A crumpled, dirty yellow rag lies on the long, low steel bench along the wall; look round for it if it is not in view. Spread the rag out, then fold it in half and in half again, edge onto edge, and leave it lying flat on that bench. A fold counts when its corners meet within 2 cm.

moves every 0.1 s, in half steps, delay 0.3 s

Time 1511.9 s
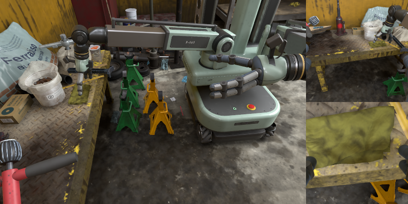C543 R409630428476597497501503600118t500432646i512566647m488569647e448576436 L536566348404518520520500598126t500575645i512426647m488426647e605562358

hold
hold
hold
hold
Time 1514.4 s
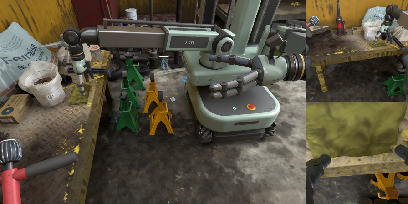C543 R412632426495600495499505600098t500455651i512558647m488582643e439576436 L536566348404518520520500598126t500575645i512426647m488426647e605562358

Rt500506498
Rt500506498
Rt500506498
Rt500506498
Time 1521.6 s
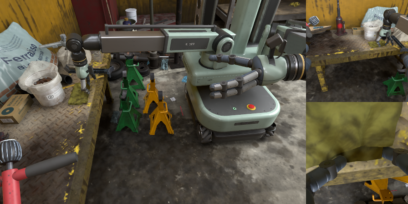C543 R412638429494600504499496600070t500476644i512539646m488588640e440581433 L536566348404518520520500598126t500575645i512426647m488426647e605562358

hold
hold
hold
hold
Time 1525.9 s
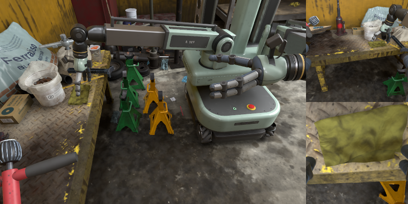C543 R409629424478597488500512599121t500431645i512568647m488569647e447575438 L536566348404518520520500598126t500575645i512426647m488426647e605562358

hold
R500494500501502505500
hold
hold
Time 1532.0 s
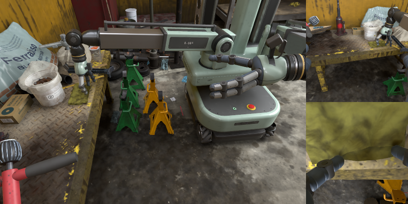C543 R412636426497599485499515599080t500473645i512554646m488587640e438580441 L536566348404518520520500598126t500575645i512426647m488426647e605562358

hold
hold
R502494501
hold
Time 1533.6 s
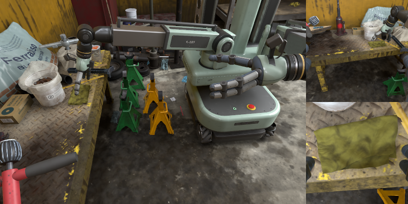C543 R408628425465593491501509600122t500430646i512569647m488569647e452576438 L536566348404518520520500598126t500575645i512426647m488426647e605562358

hold
R502496501
hold
R503498502500500496500
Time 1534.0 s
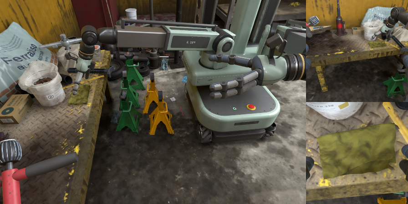C543 R407627425458590493501508600122t500429646i512569647m488569647e456577436 L536566348404518520520500598126t500575645i512426647m488426647e605562358

R509504505502498485500
R512510507503498474500
R514512508505496468500
R516512509506496466500
R515512511506496466500
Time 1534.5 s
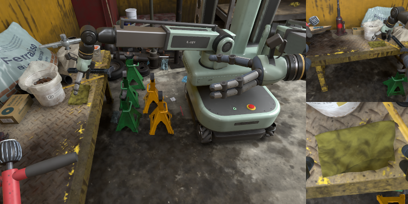C543 R408628425462592494501507600122t500429646i512569647m488569647e455576436 L536566348404518520520500598126t500575645i512426647m488426647e605562358

R515514511506496466500
R515514511504496465500
R514512508503496471500
hold
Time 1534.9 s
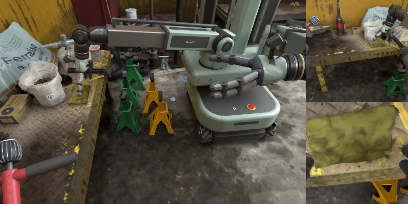C543 R410630427480598496500504600122t500429646i512569647m488569647e447575436 L536566348404518520520500598126t500575645i512426647m488426647e605562358

hold
hold
hold
Rt500504499i500495500m500505499
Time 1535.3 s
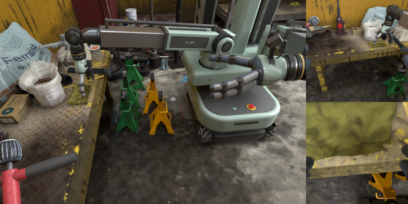C543 R413633428495600497499502600122t500429646i512569647m488569647e440576436 L536566348404518520520500598126t500575645i512426647m488426647e605562358

Rt500511502i500493500m500511496
Rt500524505i500493500m500511496
Rt500525505i500493500m500510496
Rt500520502i500493500m500507497
Rt500511500i500493500m500506498
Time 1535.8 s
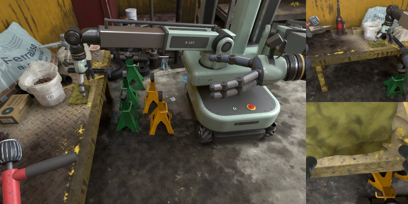C543 R413633428495600498499502600116t500436647i512563647m488576645e440576436 L536566348404518520520500598126t500575645i512426647m488426647e605562358

Rt500507499m500505498
Rt500507499i500498500
Rt500507498
Rt500506498
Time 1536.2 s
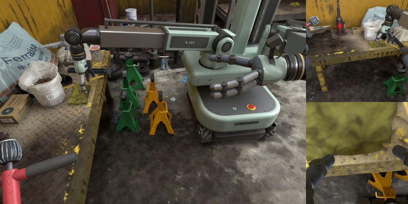C543 R413633428495600498499502600094t500459650i512555647m488585641e440576436 L536566348404518520520500598126t500575645i512426647m488426647e605562358

Rt500506498
Rt500506498
Rt500506498
Rt500504498
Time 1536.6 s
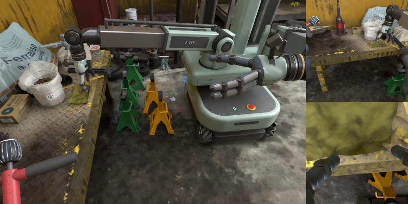C543 R413633428495600498499502600086t500467648i512554647m488587640e440576436 L536566348404518520520500598126t500575645i512426647m488426647e605562358

R500502500
R500512500
R502518501
R502520501
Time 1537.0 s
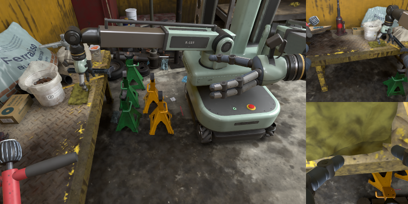C543 R413633428495600497499502600080t500474646i512554647m488587640e440576436 L536566348404518520520500598126t500575645i512426647m488426647e605562358

R502518501
R500514500t500499500
R501512498
R501510498
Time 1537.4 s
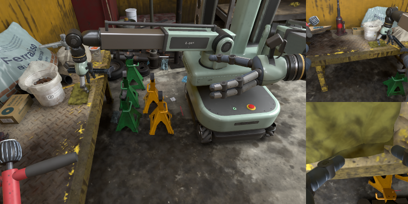C543 R413636428495600498499502600079t500474645i512554647m488587640e440579436 L536566348404518520520500598126t500575645i512426647m488426647e605562358

R503508499
R502506501
R502504501
hold
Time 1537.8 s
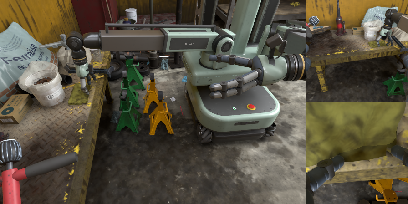C543 R413639428495600498499502600080t500473645i512554647m488587640e440581436 L536566348404518520520500598126t500575645i512426647m488426647e605562358

hold
Ri500492500
hold
hold
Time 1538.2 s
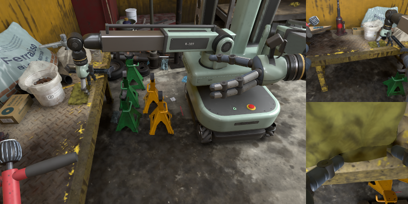C543 R413639428495600498498502600080t500473645i512554647m488587640e440582436 L536566348404518520520500598126t500575645i512426647m488426647e605562358

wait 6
R501500498501500498500
R501500498504500500500
R501498498506500501500
R501498498506500501500t500502499
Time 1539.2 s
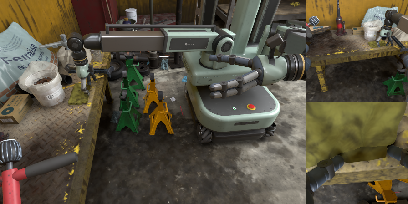C543 R413639429495600498499502600078t500473645i512549646m488587640e440582436 L536566348404518520520500598126t500575645i512426647m488426647e605562358

R501496498509500501500t500504498
R501494498t500506497
R501484498502500501500t500506497
R502474501497500501500t500499501
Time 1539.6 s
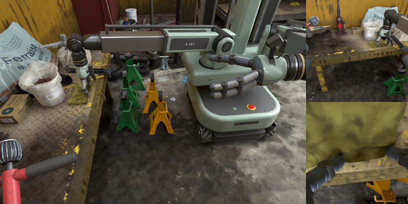C543 R413639428494600502498498600076t500474645i512547647m488587640e440582434 L536566348404518520520500598126t500575645i512426647m488426647e605562358

R502468501496500500500t500495503
R502466501t500494503
R500474500t500496502
hold
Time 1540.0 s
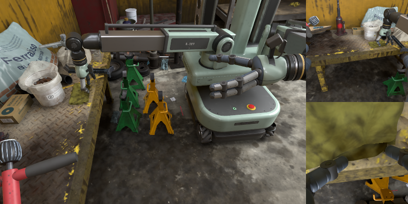C543 R413637428494600503498497600072t500478643i512547647m488587640e440580433 L536566348404518520520500598126t500575645i512426647m488426647e605562358

hold
hold
hold
R498490496496502511500t500471500i500508500m500468506
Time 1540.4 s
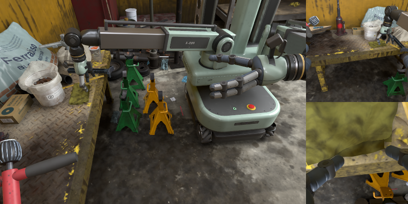C543 R413633428495600502498498600077t500473646i512547647m488587640e440577434 L536566348404518520520500598126t500575645i512426647m488426647e605562358

R493484491494502522500t500460500i500519500m500480506
R491480488493504531500t500462499i500521500m500488504
R489478487492504533500
R489478487492504533500t500490498
R489478487492504533500t500496499
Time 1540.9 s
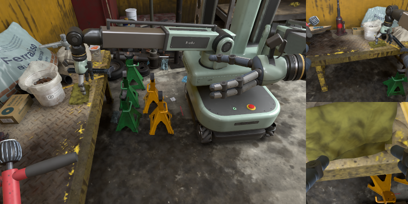C543 R412632428488599500499500600101t500444647i512558647m488566646e442576435 L536566348404518520520500598126t500575645i512426647m488426647e605562358

R489478487491504534500t500499500
R489480487492502533500
R492484490495502525500
hold
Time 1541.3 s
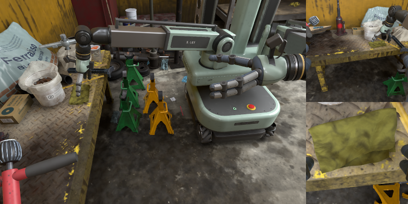C543 R409629425469595496501505600123t500429645i512568647m488569647e450576435 L536566348404518520520500598126t500575645i512426647m488426647e605562358

hold
hold
hold
R506502501502498489500
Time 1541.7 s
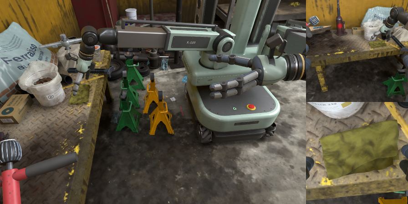C543 R407627424457590494502508600122t500430645i512568647m488569647e457577435 L536566348404518520520500598126t500575645i512426647m488426647e605562358

R508506502501496478500
R510510503502496469500
R511512504501496466500
R511512504503496467500
R512512503503496467500
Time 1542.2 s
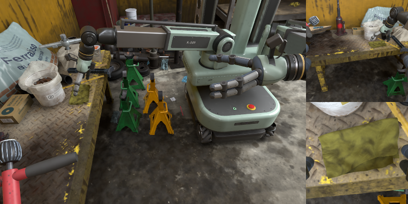C543 R408628424462592494501507600122t500430645i512568647m488569647e455576435 L536566348404518520520500598126t500575645i512426647m488426647e605562358

R512512503504496465500
R511512502503496467500
R508508502501496475500
hold
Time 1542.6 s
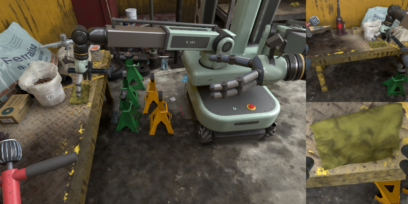C543 R410630424480598495500506600122t500430645i512568647m488569647e446575435 L536566348404518520520500598126t500575645i512426647m488426647e605562358

hold
hold
hold
Rt500506501i500493500m500509497
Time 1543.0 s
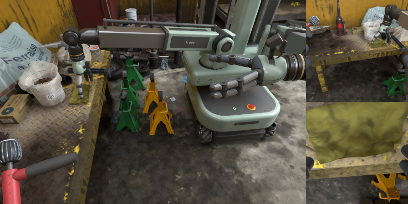C543 R412632425495600495499505600122t500430645i512568647m488569647e439576434 L536566348404518520520500598126t500575645i512426647m488426647e605562358

Rt500521505m500511496
Rt500525505i500493500m500511496
Rt500522504i500493500m500509497
Rt500514501i500493500m500507498
Rt500509500m500506498
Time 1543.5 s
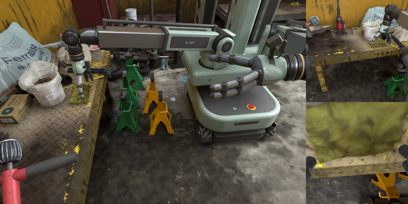C543 R412632425496600495499505600116t500436647i512563647m488576645e438576434 L536566348404518520520500598126t500575645i512426647m488426647e605562358

Rt500506499m500503498
Rt500505499
Rt500505498m500501499
Rt500505498
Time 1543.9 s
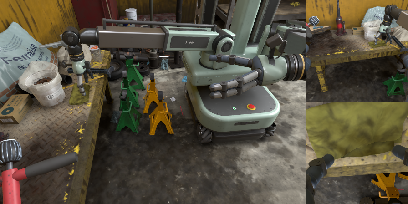C543 R412632425496600495499505600095t500459651i512556647m488586641e438576434 L536566348404518520520500598126t500575645i512426647m488426647e605562358

Rt500505498
Rt500506498
Rt500506497
Rt500506497
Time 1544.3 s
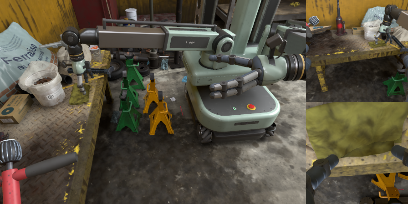C543 R412632425496600495499505600089t500465649i512555647m488587640e438576434 L536566348404518520520500598126t500575645i512426647m488426647e605562358

R502498501496500500500
R502500501485500498500
R501502503480500498500
R501508503483500497500
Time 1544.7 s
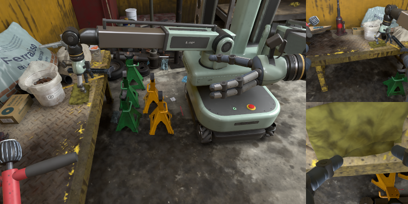C543 R412632425496600495499505600082t500473646i512555647m488588640e438576434 L536566348404518520520500598126t500575645i512426647m488426647e605562358

R500510500t500499500
R500512500
R502510501
R503508499
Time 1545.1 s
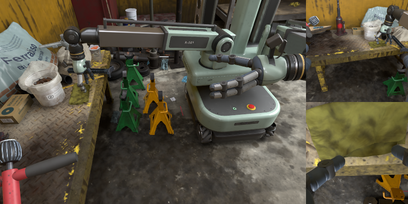C543 R412633425497599487499513599080t500475645i512555647m488588640e438577439 L536566348404518520520500598126t500575645i512426647m488426647e605562358

R503506499
R503506499
R503506499
R502506501
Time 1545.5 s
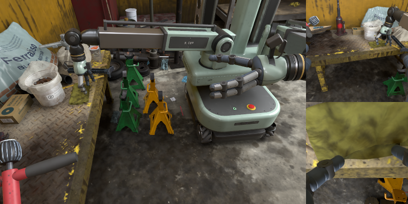C543 R412635425498599485499515599080t500474645i512555647m488588640e438579440 L536566348404518520520500598126t500575645i512426647m488426647e605562358

hold
R502500501
hold
R503496499
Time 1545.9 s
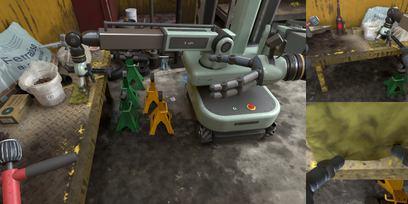C543 R412637425498599485499515599080t500474645i512555647m488588640e438580440 L536566348404518520520500598126t500575645i512426647m488426647e605562358

R503494499
R503490499
R500486500
R500482500
R500476500
R500468500
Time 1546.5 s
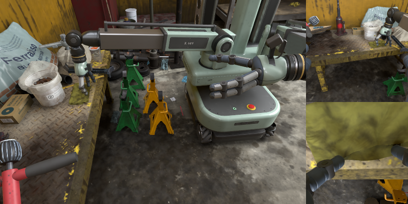C543 R412637425498599485499515599080t500474645i512554647m488588640e438580440 L536566348404518520520500598126t500575645i512426647m488426647e605562358

R502470501
R502478501
hold
hold
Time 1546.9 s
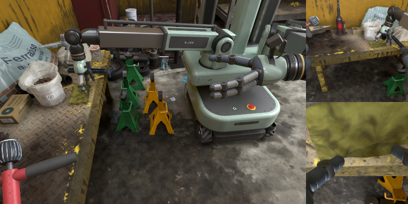C543 R412634425498599485499515599080t500474645i512554647m488588640e438577440 L536566348404518520520500598126t500575645i512426647m488426647e605562358

hold
R497492498502502513500t500478501i500497500m500479507
R493488496505504524500t500462501i500509500m500475507
R491486495507506532500t500462501i500515500m500485505
